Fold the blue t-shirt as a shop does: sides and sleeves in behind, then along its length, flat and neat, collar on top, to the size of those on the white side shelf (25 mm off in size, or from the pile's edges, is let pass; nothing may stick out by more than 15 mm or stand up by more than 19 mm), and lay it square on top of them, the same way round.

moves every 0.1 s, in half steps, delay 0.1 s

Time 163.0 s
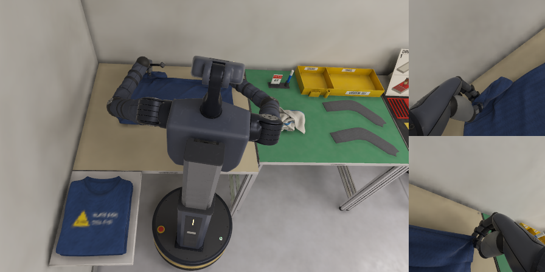C556 R573824574508598519539479590000t513545621i521557624m504555623r488553621l472555609e605765477 L447816575500600507503507400001t517459623i521442626m504443625r487449622l472446609e422772471

R499494498500494500500 L499472498
R499494498500494500500 L499472498
R499494498500494500500 L500470500503502501500
R499494498498494501500 L499470498
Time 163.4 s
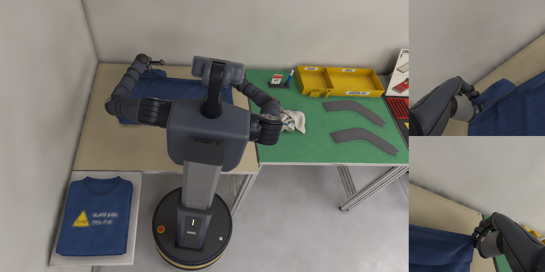C556 R573823574507598519536479591000t513545621i521557624m504555623r488553621l472555609e607765477 L447810575500600508503508400001t517459623i521442626m504443625r487449622l472446609e420770471

R499492498498494501500 L501466497
R501490497500494500500 L501466497
R501490497500494500500 L499466496502500499500
R498490497498492501500 L498464497503500501500
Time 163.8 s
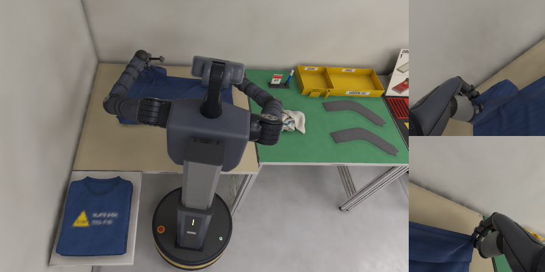C556 R573821574506598519531480593000t513545621i521557624m504555623r488553621l472555609e609764477 L447803574500600509502509400001t517459623i521442626m504443625r487449622l472446609e418768471

R497490495498490501500e516488501 L498464494503500501500
R499486491499490498500 L499462491
R501484487499488498500 L500462486502500499500
R499484481498486501500 L499460481503500501500
